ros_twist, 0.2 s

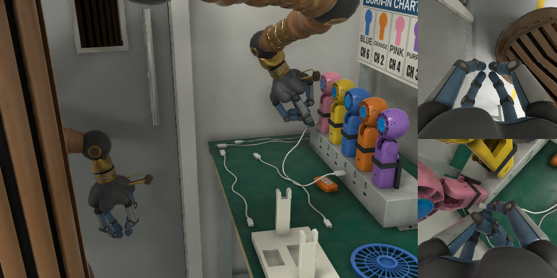R 785 112 914, 43 -28 -86, -71 48 -51, 0, tips 0 34 114, 11 0 177, 0 -7 140, -4 7 172. L 205 281 670, 16 0 -99, 34 -94 6, 16, tips 0 18 179, 18 0 178, 0 -18 179, -17 0 178. Base. Camera -193 -755 1386, 52 76 -38, 81 -58 -4

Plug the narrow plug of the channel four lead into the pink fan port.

right_twist: {linear: {x: 0.000, y: 0.000, z: 0.000}, angular: {x: 0.00, y: 0.00, z: 0.00}}
right_gripper: {position: 0.000}
right_thumb: {thumb_x: 0.000, thumb_y: 0.000, thumb_z: 0.000}
right_index: {index_x: 0.000, index_y: 0.000, index_z: 0.000}
right_middle: {middle_x: 0.000, middle_y: 0.000, middle_z: 0.000}
right_ring: {ring_x: 0.000, ring_y: 0.000, ring_z: 0.000}
left_twist: {linear: {x: 0.000, y: 0.000, z: 0.000}, angular: {x: 0.00, y: 0.00, z: 0.00}}
left_gripper: {position: 0.016}
left_thumb: {thumb_x: 0.000, thumb_y: 0.000, thumb_z: 0.000}
left_index: {index_x: 0.000, index_y: 0.000, index_z: 0.000}
left_middle: {middle_x: 0.000, middle_y: 0.000, middle_z: 0.000}
left_ring: {ring_x: 0.000, ring_y: 0.000, ring_z: 0.000}
cmd_vel: {linear: {x: 0.000, y: 0.000}, angular: {z: 0.00}}
